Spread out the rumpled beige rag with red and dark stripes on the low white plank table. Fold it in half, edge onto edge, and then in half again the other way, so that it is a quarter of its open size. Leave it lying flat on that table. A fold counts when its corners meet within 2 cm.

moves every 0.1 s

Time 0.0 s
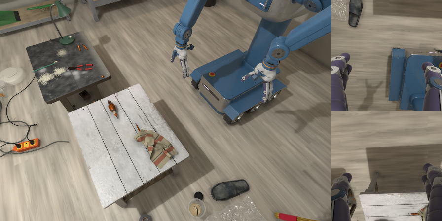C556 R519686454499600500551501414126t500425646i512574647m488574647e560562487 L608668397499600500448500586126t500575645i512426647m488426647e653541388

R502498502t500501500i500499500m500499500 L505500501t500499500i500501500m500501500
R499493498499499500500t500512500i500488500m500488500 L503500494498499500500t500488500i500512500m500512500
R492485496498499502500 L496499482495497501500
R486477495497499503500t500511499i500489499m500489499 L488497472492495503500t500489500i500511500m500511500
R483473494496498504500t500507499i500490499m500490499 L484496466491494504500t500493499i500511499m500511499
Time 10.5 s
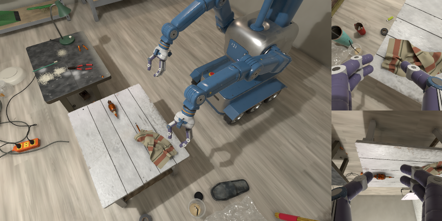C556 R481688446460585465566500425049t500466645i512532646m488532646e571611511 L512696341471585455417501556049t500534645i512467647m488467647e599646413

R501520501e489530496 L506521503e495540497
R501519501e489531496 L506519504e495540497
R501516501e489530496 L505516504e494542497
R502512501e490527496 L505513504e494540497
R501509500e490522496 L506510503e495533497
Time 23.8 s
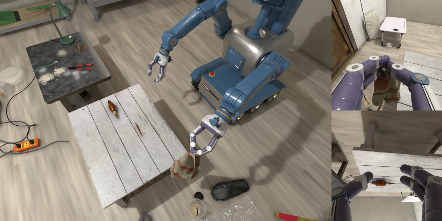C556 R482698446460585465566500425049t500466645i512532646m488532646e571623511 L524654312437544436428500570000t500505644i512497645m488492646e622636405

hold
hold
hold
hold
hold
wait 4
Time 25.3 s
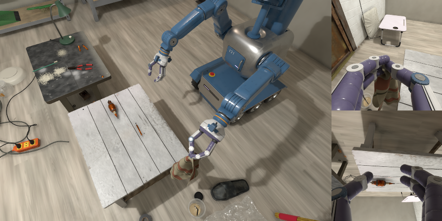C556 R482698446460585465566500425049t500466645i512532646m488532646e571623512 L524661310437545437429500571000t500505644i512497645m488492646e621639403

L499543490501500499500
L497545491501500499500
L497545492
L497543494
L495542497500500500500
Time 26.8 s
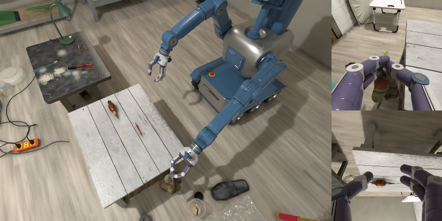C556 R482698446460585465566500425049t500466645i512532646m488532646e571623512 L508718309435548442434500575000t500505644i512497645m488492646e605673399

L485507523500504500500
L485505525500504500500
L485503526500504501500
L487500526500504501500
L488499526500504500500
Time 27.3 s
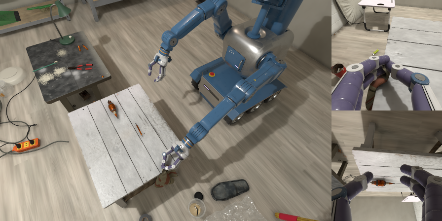C556 R482698446460585465566500425049t500466645i512532646m488532646e571623512 L497721320430548447439500579000t500505644i512497645m488492646e601676403

L488498526500504500500
L487498528500504500500
L487498528500504500500
L488499527500504500500
L490499526500504500500
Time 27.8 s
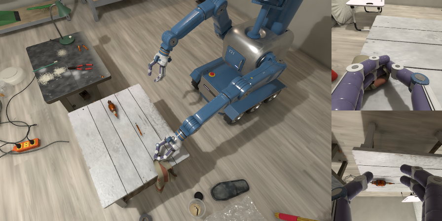C556 R482698446460585465566500425049t500466645i512532646m488532646e571623512 L488721333427548451445500583000t500505644i512497645m488492646e597676408

L492498523500504500500
L494497521500503501500
L497499516500502501500
L501498511
hold
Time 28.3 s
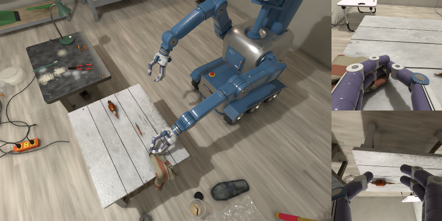C556 R482698446460585465566500425049t500466645i512532646m488532646e571623512 L483722340425548455448500586000t500505644i512497645m488493646e595676411

hold
hold
hold
hold
hold
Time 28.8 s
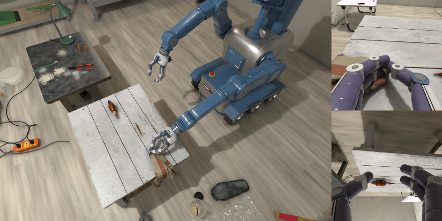C556 R482698446460585465566500425049t500466645i512532646m488532646e571623512 L483721340425548455448500586000t500505644i512497645m488493646e595676411

L506498503
hold
hold
hold
hold
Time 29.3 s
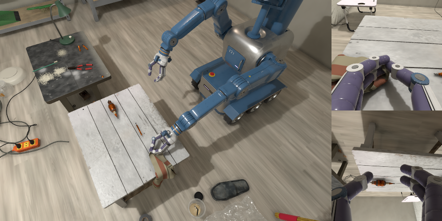C556 R482698446460585465566500425049t500466645i512532646m488532646e571623512 L483721340425548455448500586000t500505644i512497645m488493646e595676411

hold
hold
hold
hold
hold
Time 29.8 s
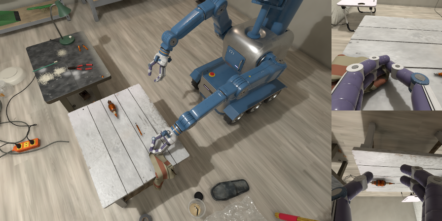C556 R482698446460585465566500425049t500466645i512532646m488532646e571623512 L483721340425548455448500586000t500505644i512497645m488493646e595676411

hold
hold
hold
R501500500495507498500t500502500i500498500m500498500 L506490507500501500500
R502500499491514496500t500503500 L507480510
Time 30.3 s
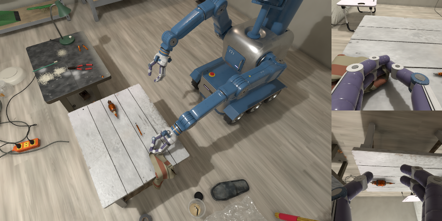C556 R481698446460585465563498422049t500466645i512532646m488532646e571623512 L483721341425548455449500586000t500505644i512497645m488492646e595674411

R503499498488518494500t500511498i500492499m500492499 L508470513500501500500
R503500497487519493500t500503500i500498500m500498500 L509467515500502500500
R502501497486521492500t500512497i500491498m500491498 L508463517500503499500
R502500497484522491500t500498501i500500501m500500501 L507461518
R503500497483523489500t500497501i500501501m500501501 L507462518500502500500
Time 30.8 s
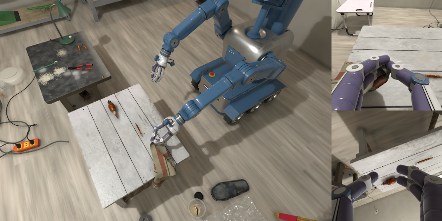C556 R482698444457581460531471409031t500477644i512525645m488525645e572623511 L485704348423548457451500587000t500505644i512497645m488493646e599655415

R503500497483525488500 L506461519500503501500
R503501497483525488500 L505462521500503501500
R503501496482525488500 L503463523500504501500
R503500496481525487500 L502461526499504501500
R503500496482525486500 L501460528499504501500
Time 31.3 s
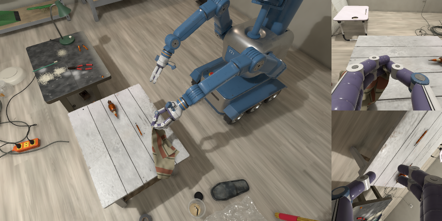C556 R483699442455577454481442421040t500471645i512528647m488528647e574622511 L486684359420546461456500590000t500505644i512497645m488493646e604640422

R503500497483523486500 L501462530500505501500
R503500496482523485500 L500461531500505501500
R503499496482523486500 L499463531499505501500
R503500496483523485500 L499467529499505502500
R503499495482523484500 L499471528499505502500
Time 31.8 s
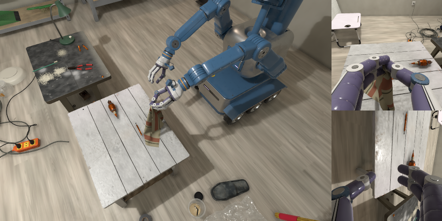C556 R484699439455574450437434459040t500471645i512528647m488528647e574622510 L485665374416544467463501593000t500505644i512497645m488493646e607631432

R503498495482523484500 L498476525500505502500
R503498495482523483500 L498481523500504501500
R503497495481523482500 L498484521500504501500
R503497495481523481500 L498486521499504502500
R503498495483522482500 L497488520499504502500
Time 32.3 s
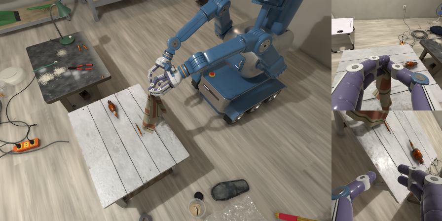C556 R484698436456570445412453510040t500471645i512528647m488528647e574622510 L483656386413542473470501595000t500505644i512497645m488493646e609627438

R503497495483521482500 L497489520499504502500
R502497495484519483500 L498490518500503502500
R502498496485516485500 L498491517500503502500
R502498497487515486500 L499491515500503502500
R502498497489513488500 L499493513
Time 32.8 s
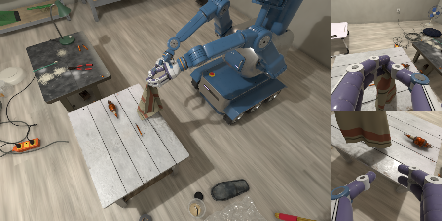C556 R485697433457568440413488548040t500471645i512528647m488528647e574623510 L481651394411539477475500597000t500505644i512497645m488493646e609626442

R502498498491510490500 L500495510500502501500
R502499499495506494500
L502499502
hold
hold
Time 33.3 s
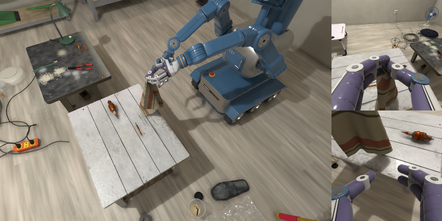C556 R485697432457567439418500557040t500471645i512528647m488528647e574623510 L480649397410538479477500597000t500505644i512497645m488493646e609626443

hold
hold
hold
hold
hold
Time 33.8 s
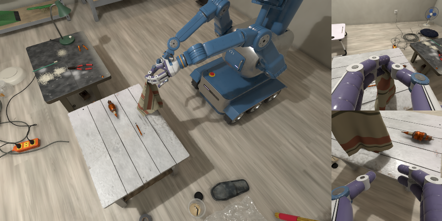C556 R485697432457567439418500557040t500471645i512528647m488528647e574623510 L480649397410538479477500597000t500505644i512497645m488493646e609626443

hold
hold
hold
hold
hold
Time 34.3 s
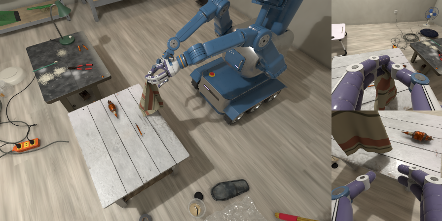C556 R485697432457567439418500557040t500471645i512528647m488528647e574623510 L480649397410538479477500597000t500505644i512497645m488493646e609626443

hold
hold
hold
hold
hold
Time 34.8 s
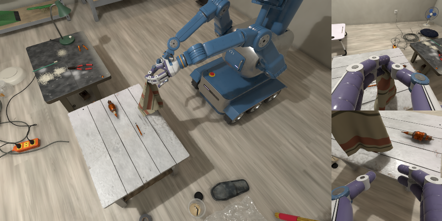C556 R485697432457567439418500557040t500471645i512528647m488528647e574623510 L480649397410538479477500597000t500505644i512497645m488493646e609626443

hold
hold
hold
hold
hold
hold
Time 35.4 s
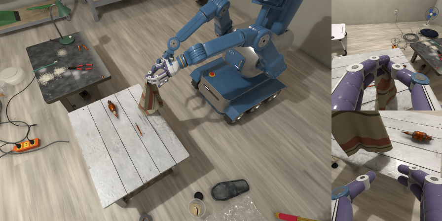C556 R485697432457567439418500557040t500471645i512528647m488528647e574623510 L480649397410538479477500597000t500505644i512497645m488493646e609626443

hold
hold
hold
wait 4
R508500496497500495500
R514502490494500489500
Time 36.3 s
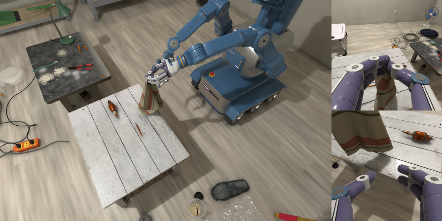C556 R486697432459567438418503557040t500471645i512528647m488528647e574623510 L480649397410538479477500597000t500505644i512497645m488493646e609626443

R518503485493499485500
R520504483493499484500
R522504480493499482500
R523504479492499481500
R521505478493500480500
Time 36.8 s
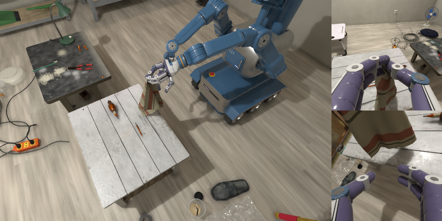C556 R496699422480568430423533554040t500471645i512528647m488528647e571626507 L480649397410538479477500597000t500505644i512497645m488493646e609626443

R519505478494502479500
R516507476495503479500
R513508473495504480500
R510510469495505481500
R508510470496506483500
